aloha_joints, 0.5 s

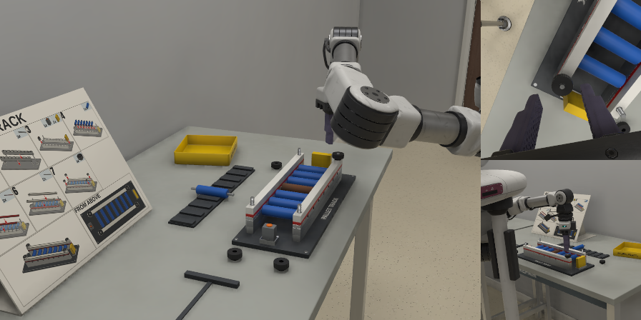R joints -29 101 69 127 68 100 152, 523 -212 941, 0 0 -100, 96 28 0, 44. Torso joints 530. Base. Camera 812 1077 1354, -4 -94 -34, -100 4 -1
[-0.501, 1.759, 1.203, 2.211, 1.195, 1.741, 2.651, 0.40, 0.530, 0.000, 0.000, 0.000]

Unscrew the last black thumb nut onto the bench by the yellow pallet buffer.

[-0.506, 1.710, 1.279, 2.250, 1.277, 1.703, 2.669, 0.40, 0.530, 0.000, 0.000, 0.000]
